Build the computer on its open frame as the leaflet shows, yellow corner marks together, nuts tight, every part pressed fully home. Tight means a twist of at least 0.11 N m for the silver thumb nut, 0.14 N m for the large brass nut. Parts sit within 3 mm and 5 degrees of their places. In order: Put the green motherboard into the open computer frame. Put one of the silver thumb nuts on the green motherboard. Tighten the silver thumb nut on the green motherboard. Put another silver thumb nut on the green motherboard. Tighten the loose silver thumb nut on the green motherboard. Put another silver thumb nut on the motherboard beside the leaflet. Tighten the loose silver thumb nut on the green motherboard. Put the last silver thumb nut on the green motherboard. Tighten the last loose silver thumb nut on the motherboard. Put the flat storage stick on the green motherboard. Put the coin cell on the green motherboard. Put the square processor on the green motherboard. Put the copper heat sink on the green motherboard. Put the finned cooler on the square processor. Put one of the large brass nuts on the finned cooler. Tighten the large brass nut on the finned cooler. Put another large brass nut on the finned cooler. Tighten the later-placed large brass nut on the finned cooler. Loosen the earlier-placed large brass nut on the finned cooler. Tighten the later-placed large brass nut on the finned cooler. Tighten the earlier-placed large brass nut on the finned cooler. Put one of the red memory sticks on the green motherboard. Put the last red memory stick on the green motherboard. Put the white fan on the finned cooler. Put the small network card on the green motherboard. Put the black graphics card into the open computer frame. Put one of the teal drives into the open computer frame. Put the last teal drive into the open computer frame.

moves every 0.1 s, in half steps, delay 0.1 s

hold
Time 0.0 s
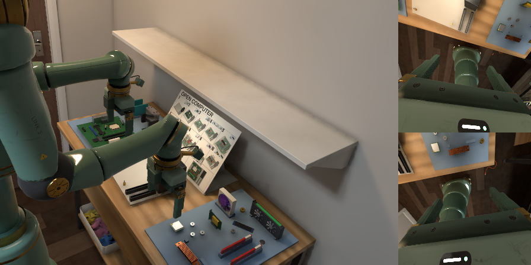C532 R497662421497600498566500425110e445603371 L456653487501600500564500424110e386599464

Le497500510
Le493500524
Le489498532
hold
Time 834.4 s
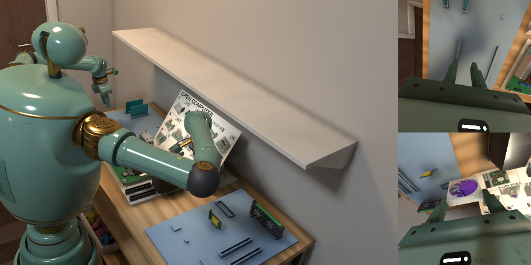C532 R526693505525595517442501581079e519640423 L414707623517598512560500420029e331652608

R434470539501504502500
R429482539
R426494540e520486572
R426498540
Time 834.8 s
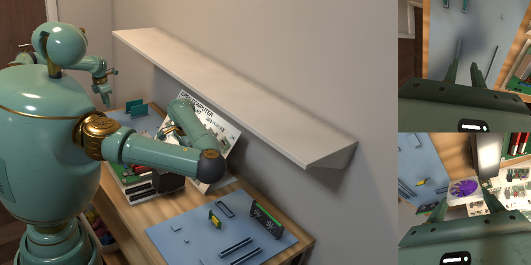C532 R512689514525595516444501583079e524639435 L414707623517598512560500420029e331652608

R428498541
R426498540
R423500539
R422500542
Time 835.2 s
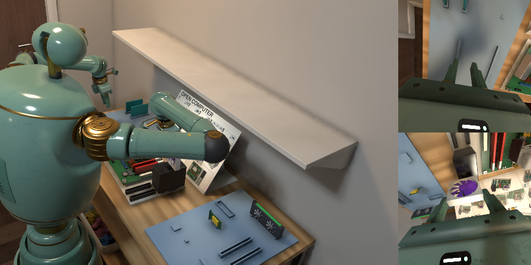C532 R495689523525595516444501583079e527635453 L414707623517598512560500420029e331652608

R423498544
R425498543
R426498542
R436500549
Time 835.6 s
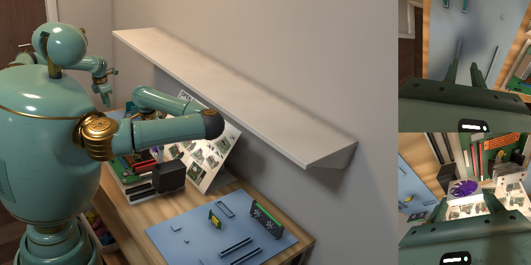C532 R478689532525595516444501583079e524631476 L414707623517598512560500420029e331652608

R446500560
R452502564
R453502566
R451500567
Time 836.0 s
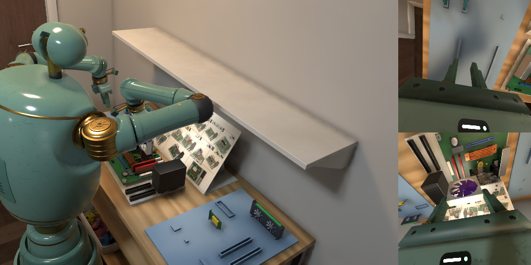C532 R466689545525595516444501583079e516628495 L414707623517598512560500420029e331652608

R456500563
R477506550
R499512535
R507508519
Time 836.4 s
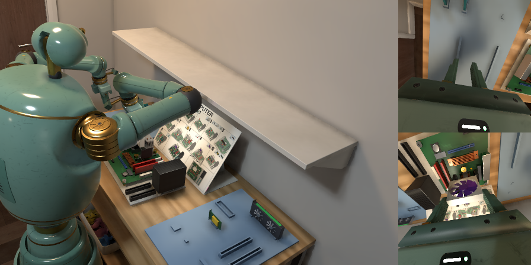C532 R459690558525595516444501583079e507629508 L414707623517598512560500420029e331652608

R504502505500500500500
hold
hold
hold
hold
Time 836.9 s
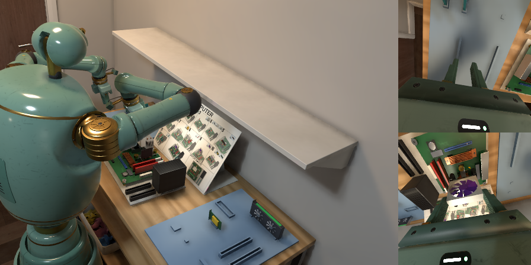C532 R460691559525595516444501583079e506630508 L414707623517598512560500420029e331652608

hold
R502502499e502510499
R503504501
R503504501
R503504501
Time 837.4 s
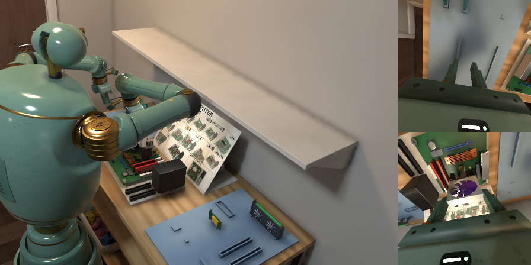C532 R460692559525596516444501583079e507632508 L414707623517598512560500420029e331652608

R504506500
R504506500
hold
hold
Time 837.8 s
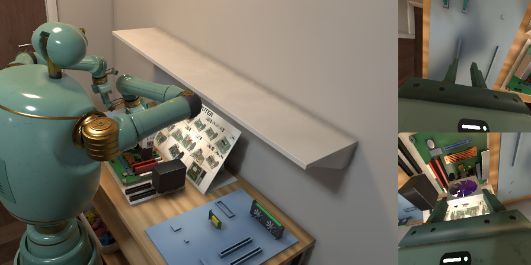C532 R461693560525596516444501583079e507633508 L414707623517598512560500420029e331652608

hold
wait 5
R500502500
R500506500
R500506500
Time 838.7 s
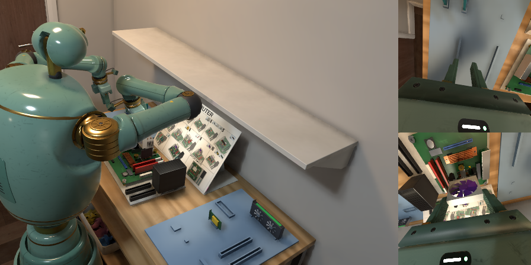C532 R461694560525596516444501583079e507633508 L414707623517598512560500420029e331652608

R500504500
R500502500
hold
hold
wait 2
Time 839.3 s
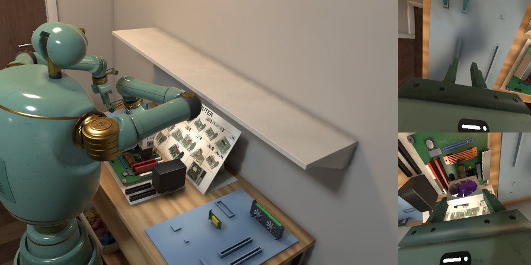C532 R461695560525596516444501583079e507634508 L414707623517598512560500420029e331652608

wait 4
R502502499
R502504499
R500506500
R500508500
R502508499
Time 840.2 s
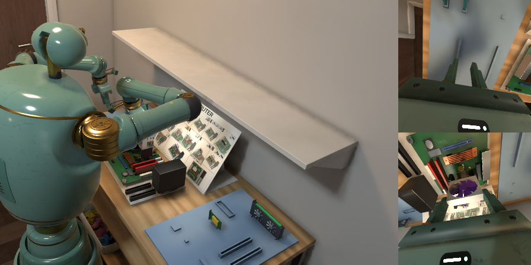C532 R461696560525596516444501583079e507635508 L414707623517598512560500420029e331652608

R502504499
hold
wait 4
R500502500
R500506500
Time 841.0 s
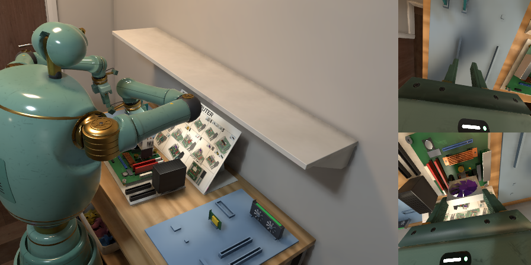C532 R461697560525596516444501583079e507636508 L414707623517598512560500420029e331652608

R502506499
R502504499
R502504499
hold
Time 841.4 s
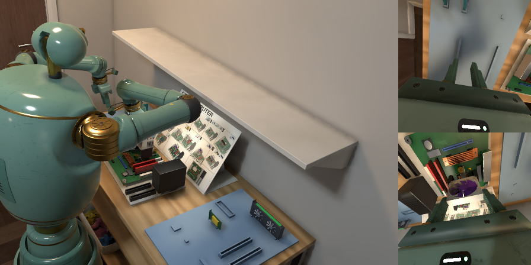C532 R461698560525596516444501583079e507637508 L414707623517598512560500420029e331652608

hold
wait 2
R502502499
R502506499
R502508499
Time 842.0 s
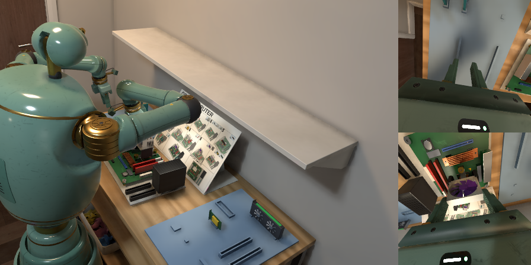C532 R461699560525596516444501583079e507637508 L414707623517598512560500420029e331652608

R503508501
R502508499
R502508499
R502508499
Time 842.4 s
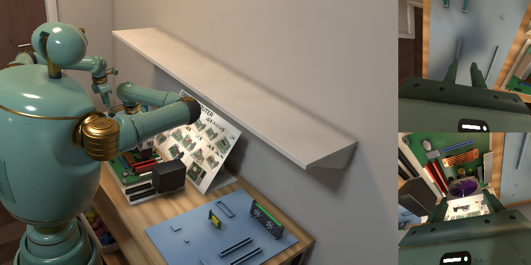C532 R461701560525596516444501583079e507638508 L414707623517598512560500420029e331652608

R501506502
R501504502
R502502499
hold
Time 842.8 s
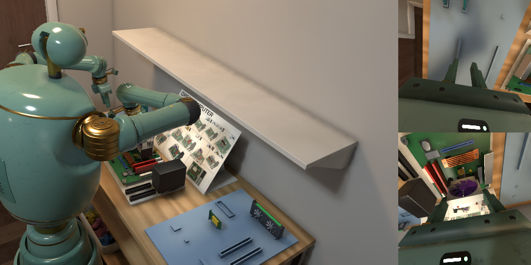C532 R461702560525596515444501583079e507639508 L414707623517598512560500420029e331652608

hold
hold
R500502500
R500506500
R502508499
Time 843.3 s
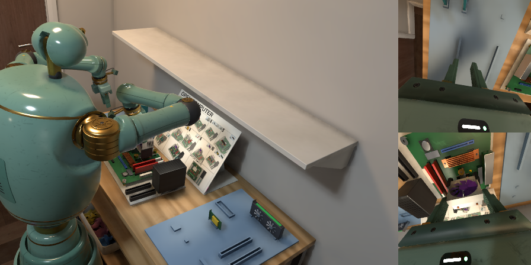C532 R461702560525596516444501583079e507640508 L414707623517598512560500420029e331652608

R502508499
R502508499
R500508500
R500508500
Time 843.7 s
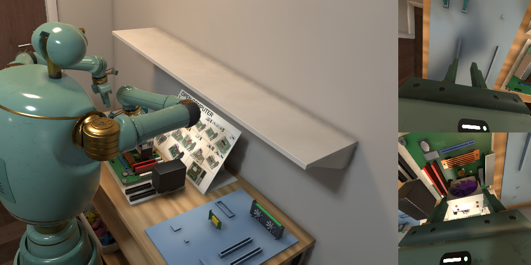C532 R461704560525596516444501583079e507641508 L414707623517598512560500420029e331652608

R500508500
hold
hold
hold
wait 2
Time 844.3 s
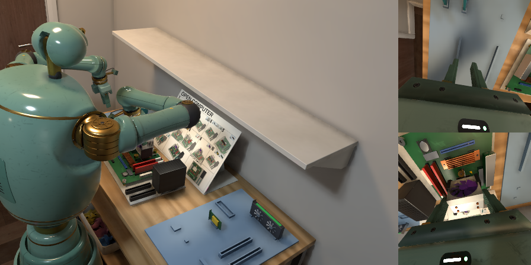C532 R461705560525596516444501583079e507642508 L414707622517598512560500420029e331652608

hold
R500506500
R500508500
R502508499
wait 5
R500510500
R500512500
R502514499
hold
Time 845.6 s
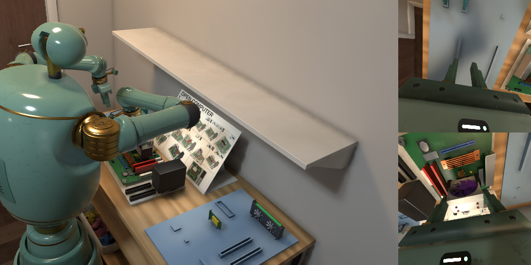C532 R461705560525595516444501583079e507642508 L414707622517598512560500420029e331652608

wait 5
R502512499
R503508501
R503506501
R502502499
R500498500
R500494500
hold
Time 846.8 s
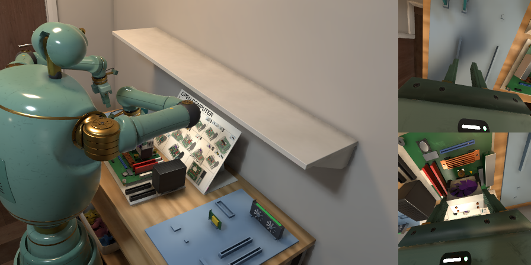C532 R461705560525596516444501583079e507642508 L414707623517598512560500420029e331652608

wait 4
R500500500
R500502500
hold
hold
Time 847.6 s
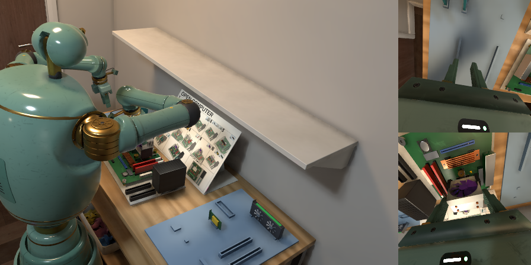C532 R461705560525596516444501583079e507641509 L414707623517598512560500420029e331652608

hold
hold
hold
R500502500
R500504500
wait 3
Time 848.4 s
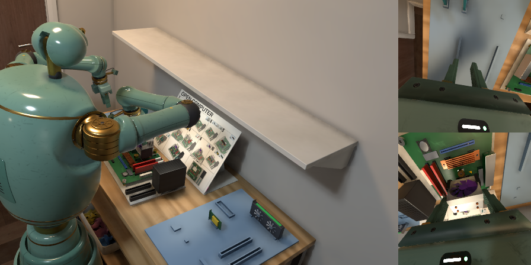C532 R461705560525595516444501583079e507642509 L414707622517598512560500420029e331652608

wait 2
R502496499
R501492497
R502486499
R502484499
R502484499
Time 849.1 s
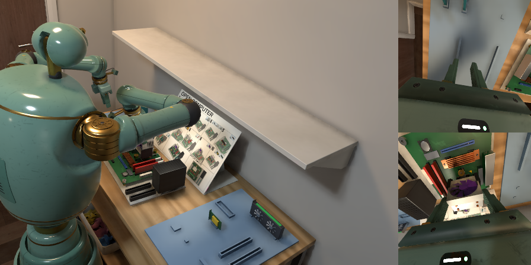C532 R461703560525596516444501583079e507641508 L414707623517598512560500420029e331652608

R502486499
hold
R502496499
hold
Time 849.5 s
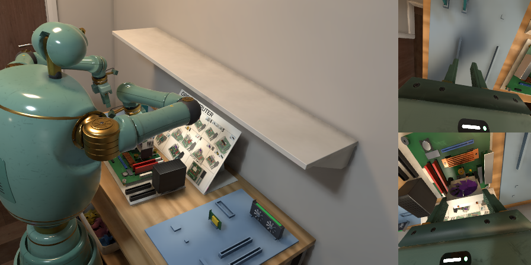C532 R461701560525596516444501583079e507639508 L414707623517598512560500420029e331652608

hold
R502500499
R502504499
R502508499
R500508500
R500506500
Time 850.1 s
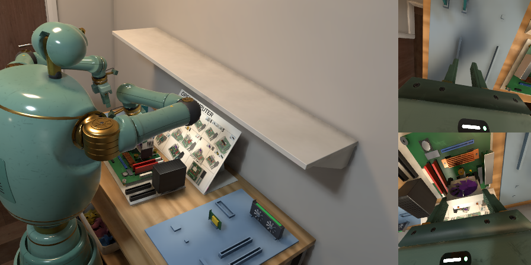C532 R461702560525596516444501583079e507639508 L414707623517598512560500420029e331652608

R502506499
R502504499
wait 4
R503502501
R503504501
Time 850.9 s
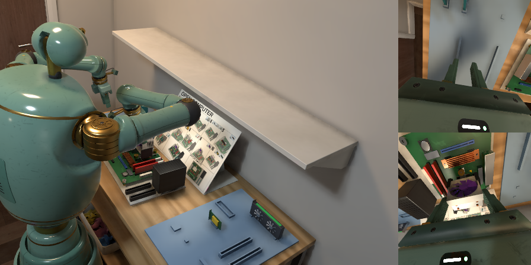C532 R461703560525596516444501583079e507640508 L414707623517598512560500420029e331652608

hold
hold
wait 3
R502502499
R502504499
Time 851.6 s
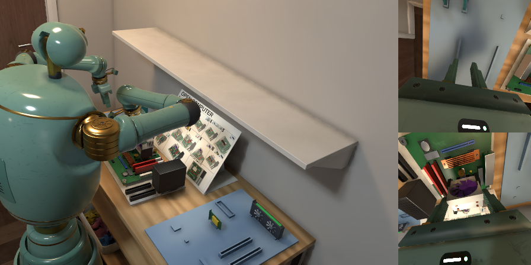C532 R461704560525596515444501583079e507640508 L414707623517598512560500420029e331652608

hold
hold
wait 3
R501502502
R501504502
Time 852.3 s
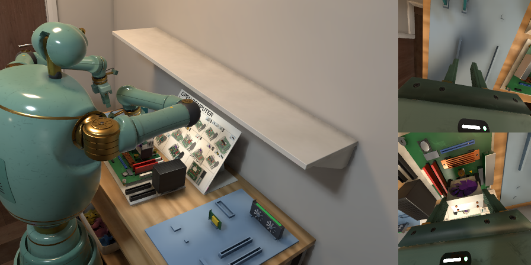C532 R461704560525596516444501583079e507641508 L414707623517598512560500420029e331652608

hold
R502500499
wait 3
R502502499
R502504499
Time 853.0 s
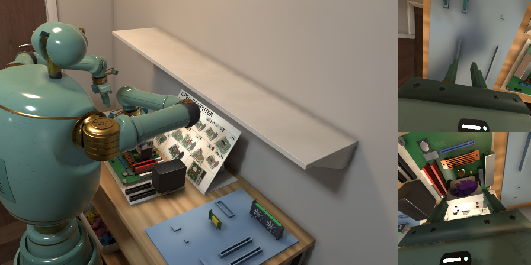C532 R461705560525596516444501583079e507641508 L414707623517598512560500420029e331652608

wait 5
R500504500
R500508500
R500510500
R500512500
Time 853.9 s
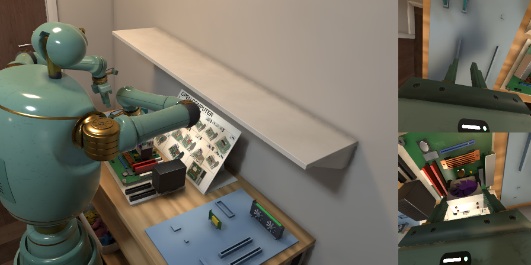C532 R461705560525595516444501583079e507642508 L414707622517598512560500420029e331652608

R500514500e498518501
R500516500
R500518500
hold
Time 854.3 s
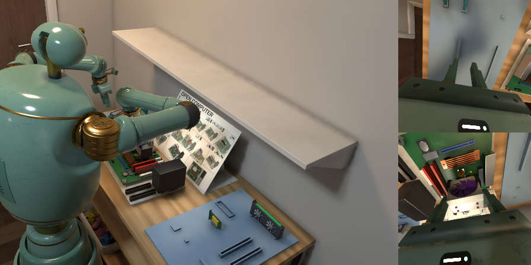C532 R461705560526595517444501583079e507643508 L414707622517598512560500420029e331652608

hold
R500514500
R500512500
R500510500
R500506500
R500504500
R500502500
R500498500
R500496500
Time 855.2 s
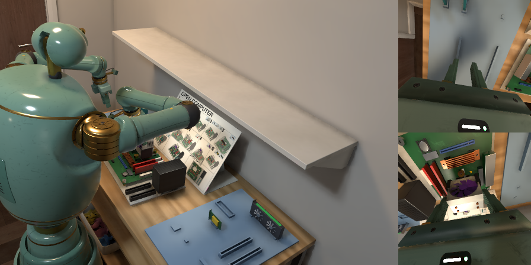C532 R461705560525595516444501583079e507642508 L414707623517598512560500420029e331652608

R500496500500500500500
hold
hold
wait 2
R500496500
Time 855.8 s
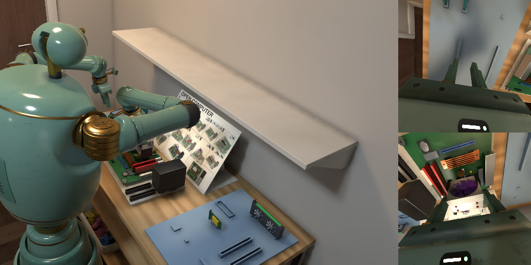C532 R461705560525596516444501583079e507642508 L414707623517598512560500420029e331652608

R499492498
R499486498
R499482498
R502480499
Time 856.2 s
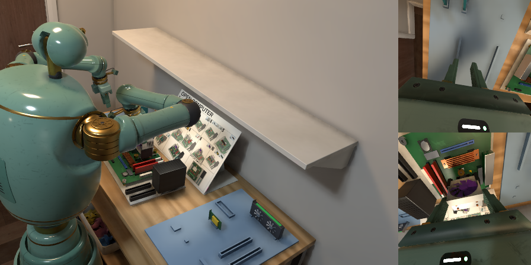C532 R461703560525595516444501583079e507641508 L414707623517598512560500420029e331652608

R502480499
R500480500
R499478498
R499478498
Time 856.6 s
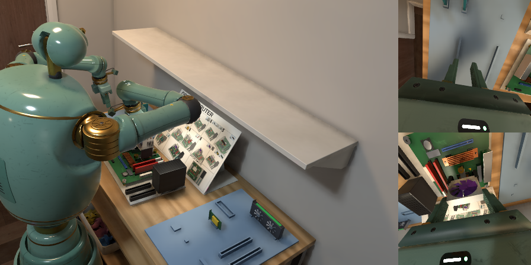C532 R461698560525596516444501583079e507637508 L414707623517598512560500420029e331652608

R499480498
R499482498
R497482499
R500484500
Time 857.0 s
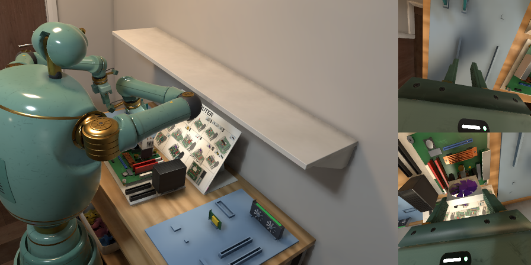C532 R461694560525595516444501583079e507634508 L414707623517598512560500420029e331652608

R500488500
hold
R499498498
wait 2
R500500500
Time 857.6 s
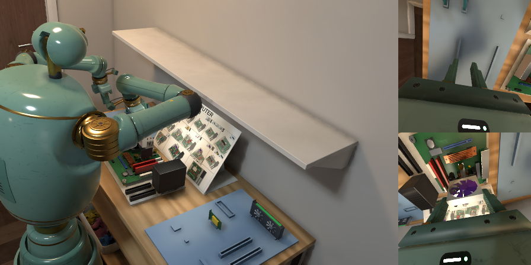C532 R461692560525595516444501583079e507632508 L414707623517598512560500420029e331652608

R500502500
hold
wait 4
R499500498
R499502498
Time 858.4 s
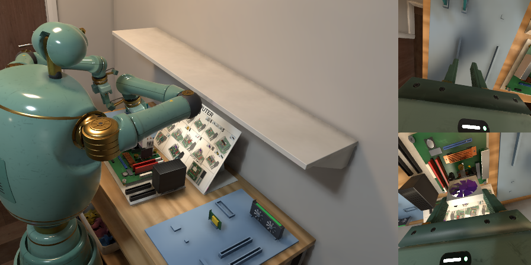C532 R461693560525595516444501583079e507632508 L414707623517598512560500420029e331652608

hold
hold
R497498499
hold
hold
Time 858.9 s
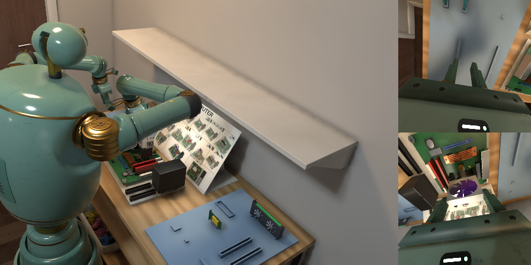C532 R461693560525595516444501583079e507633508 L414707623517598512560500420029e331652608

hold
R500502500
R499506498
R499508498
R500506500
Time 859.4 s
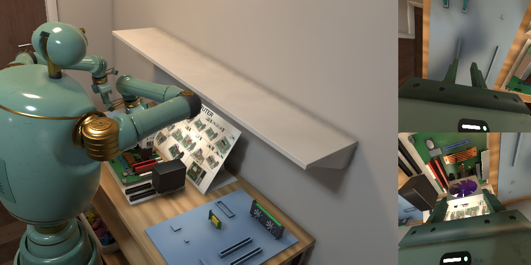C532 R461694560525595516444501583079e507633508 L414707623517598512560500420029e331652608

R500506500
R500506500
R500506500
R500506500
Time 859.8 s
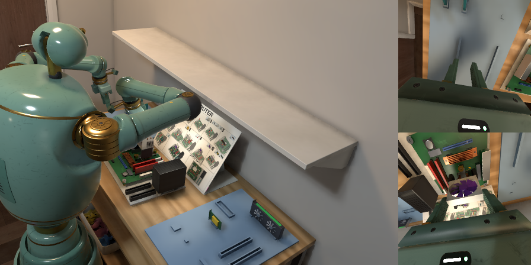C532 R461695560525595516444501583079e507634508 L414707623517598512560500420029e331652608

R499504498
hold
hold
hold
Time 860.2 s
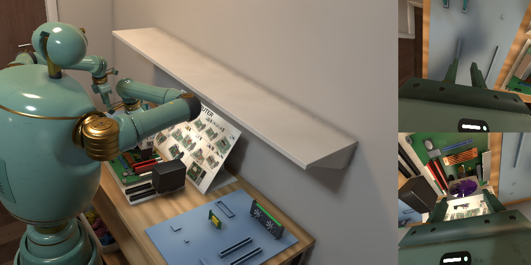C532 R461697560525595516444501583079e507635508 L414707623517598512560500420029e331652608

hold
R500504500
R500510500
R499512498
R499512498
R499510498
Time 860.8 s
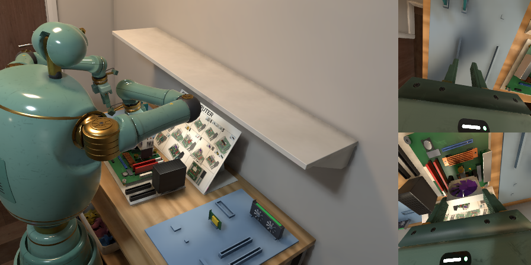C532 R461698560525595516444501583079e507637508 L414707623517598512560500420029e331652608

R500510500
R500512500
R499512498
R499510498
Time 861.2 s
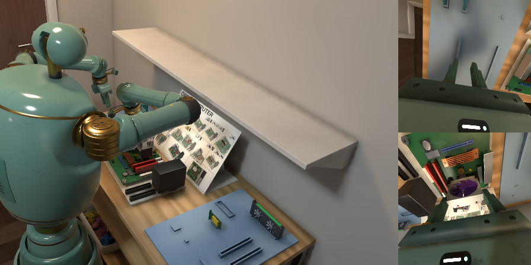C532 R461701560525595516444501583079e507639508 L414707623517598512560500420029e331652608

R499510498
R500506500
hold
hold
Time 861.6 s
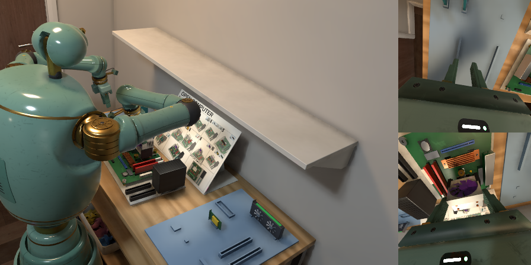C532 R461704560525595516444501583079e507640508 L414707623517598512560500420029e331652608

hold
hold
R499502498
R500504500
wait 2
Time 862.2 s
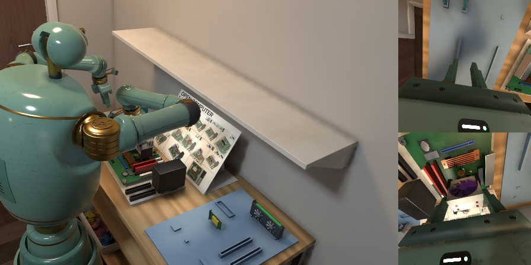C532 R461704560525595516444501583079e507641508 L414707623517598512560500420029e331652608

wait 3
R499502498
hold
R500502500
hold
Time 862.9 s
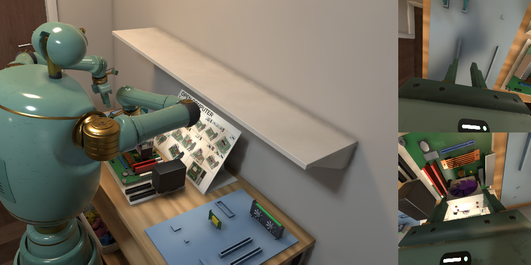C532 R461705560525595516444501583079e507641509 L414707623517598512560500420029e331652608

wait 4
R499500498
hold
hold
R500500500
hold
hold
R499500498
R499502498
